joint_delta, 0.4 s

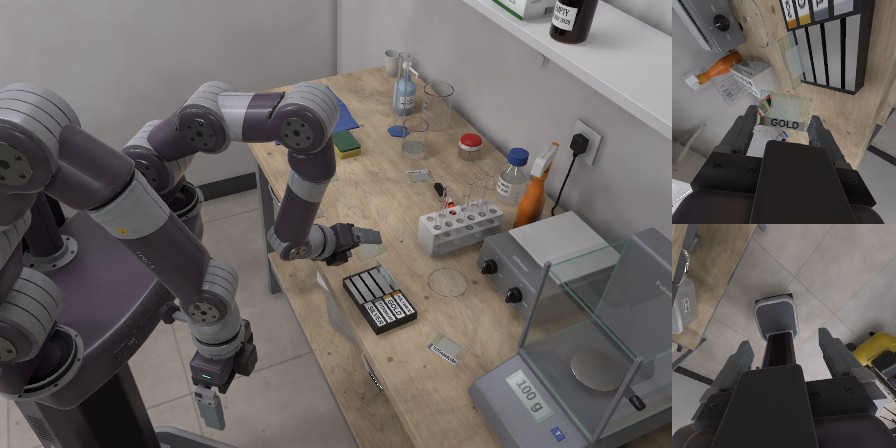R joints -15 6 21 125 0 28 15, 330 -118 217, 0 0 -100, 0 -100 0, 94. L joints 2 50 18 128 49 -66 -113, 399 354 111, 44 70 -56, -76 -5 -65, 74. Torso joints 855. Base. Camera 636 -547 1004, -23 71 -67, 95 31 0

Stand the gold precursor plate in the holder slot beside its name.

R500500500500501500499500 L474553508484447418261490 B500500500
